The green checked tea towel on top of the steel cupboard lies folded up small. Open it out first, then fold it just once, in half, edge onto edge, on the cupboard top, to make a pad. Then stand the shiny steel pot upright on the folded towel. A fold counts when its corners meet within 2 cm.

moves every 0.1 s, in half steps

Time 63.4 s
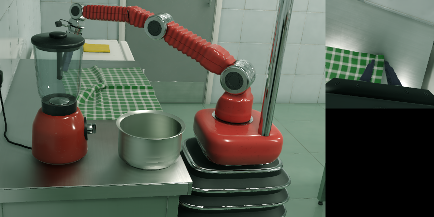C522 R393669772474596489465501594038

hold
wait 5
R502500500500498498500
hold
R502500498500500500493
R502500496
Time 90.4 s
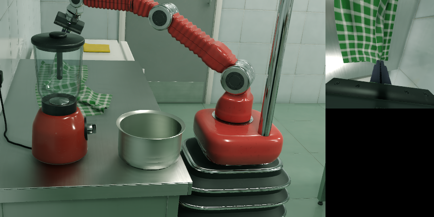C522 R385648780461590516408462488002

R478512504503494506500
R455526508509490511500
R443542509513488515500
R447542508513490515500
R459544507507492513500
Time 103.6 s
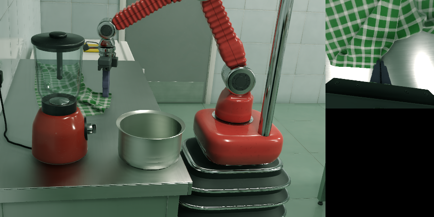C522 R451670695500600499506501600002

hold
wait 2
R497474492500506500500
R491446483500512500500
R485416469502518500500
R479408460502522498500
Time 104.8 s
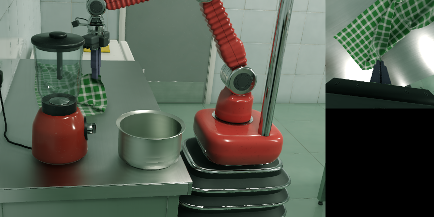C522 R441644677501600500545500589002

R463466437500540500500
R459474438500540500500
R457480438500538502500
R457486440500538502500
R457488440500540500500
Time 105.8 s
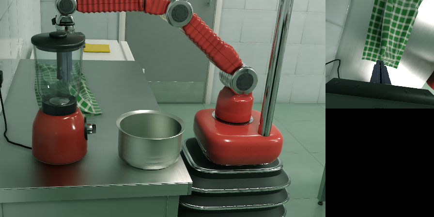C522 R418640647501600500591500541002

R467508467500526500500
R482504480
R493502493500506500500
hold
hold
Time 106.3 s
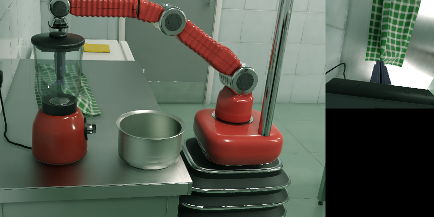C522 R415641644501600500595499533002

hold
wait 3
R495516494
R487536485500502500500
R480554480
R478556480500504502500
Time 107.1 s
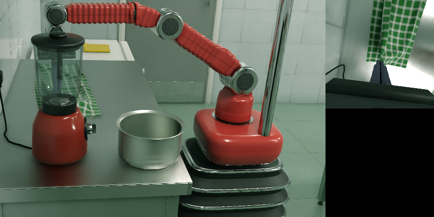C522 R412649641501600500595499532002

R479560482
R483560483500504502500
R485556487
R489550489
R493542493
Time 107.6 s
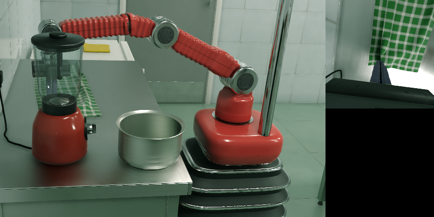C522 R408664637500600500595500530002

R494534496
R498520500
hold
hold
hold
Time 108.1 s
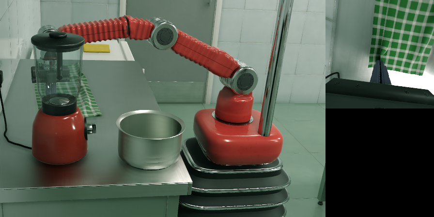C522 R408668637500600500595500530002

R498496500500502500520
R496496498500502500537
R492498497
R492498497
R490498497
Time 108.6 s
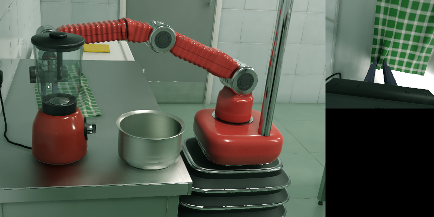C522 R406668637500600500596500529027

R486498499
R473500506497504506500
R460496517495508514500
R456494526492512519500
R457494532494514520500
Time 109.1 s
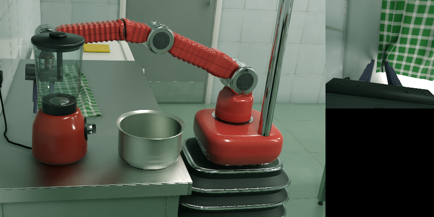C522 R398668640491600496597510523039

R462494545495516514500
R469496552497516508500
R475496558498516504500
R481496559500514502500
R481496561500514502500
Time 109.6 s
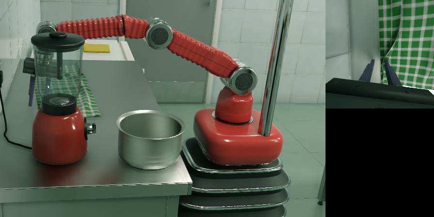C522 R391667654485599496598515510039

R481498561500516502500
R483498561498516502500
R483498561498514502500
R483496561500510502500
R481496561502506504500
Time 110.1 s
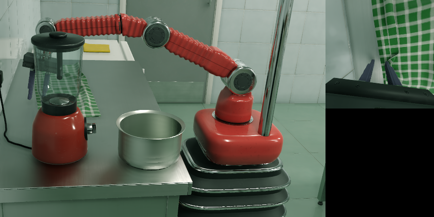C522 R386667669483599497599516498039

R483496561502504504500
R483496561501504506500
R483498561499506506500
R485496561500506504500
R485496557500504504500
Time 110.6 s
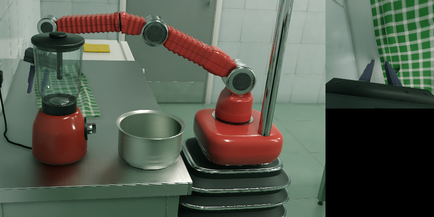C522 R381667684480598498598520494039

R486496549502504504500
R491496531
hold
hold
hold
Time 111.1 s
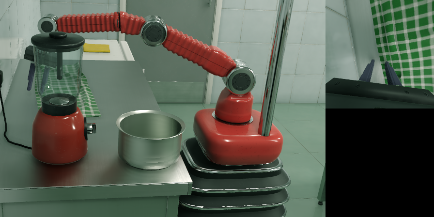C522 R380667689478598499597522493039

hold
R506472495500490498495
R511448487502478496500
R519438471504468496500
R522454460504462496500
R522468458504460498500
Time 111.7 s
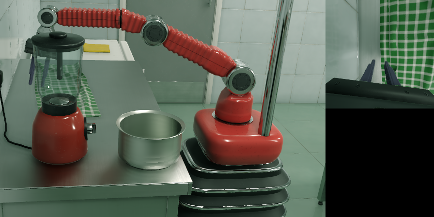C522 R383657684480598497597520513034

R517482461506458499500
R517488461506458499500
R518492459506458499500
R518494457504458498500
R518494453506458499500
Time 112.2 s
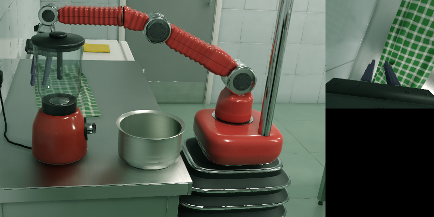C522 R387655675483598496588517544034

R518494453506460499500
R520492454506460499500
R518494455504458498500
R518494455506458499500
R518494453506460499500
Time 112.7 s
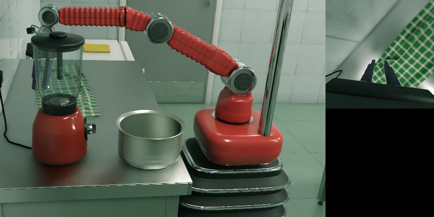C522 R391654663486599495564513576034

R520492454506460499500
R518494457506458499500
R518494455506458499500
R518496455506460497500
R520494456504460498500
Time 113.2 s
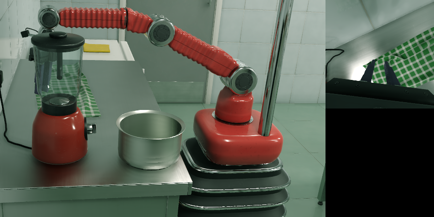C522 R396653651489599496533507594034

R518496457504458498500
R517496461506458499500
R513502463506458499500
R513508469506462499500
R511524471504472496500
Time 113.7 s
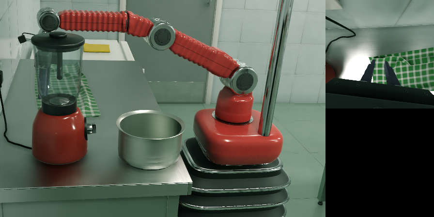C522 R399654642491600498498502600034

R511542471503484494500
R506556482
R501556492500500496500
R500536500
hold
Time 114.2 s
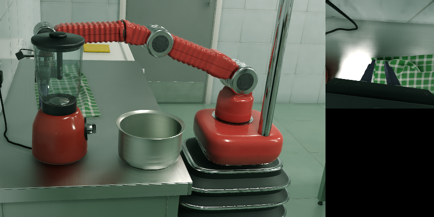C522 R400666638495600499491501600034

hold
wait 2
R500498500
R498502502
R498504504
R500504504
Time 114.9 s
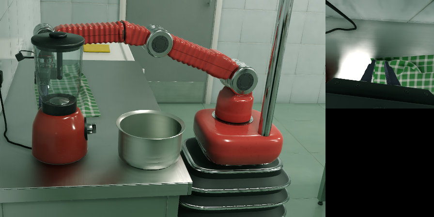C522 R400667638495600499492501600034

R502504502
R502504500
R500504500
R500504500
R500506500
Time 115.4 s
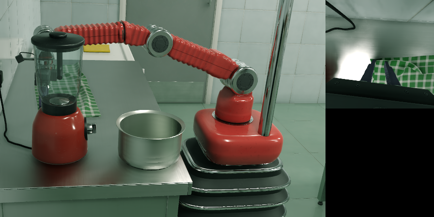C522 R400669638495600499492501600034

R502504500
R502504500
R502504500
R500498500
hold
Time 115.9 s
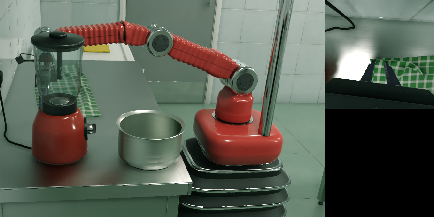C522 R400669638495600499492501600034

hold
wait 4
R502498500
R502500500
hold
R502498502500498502490
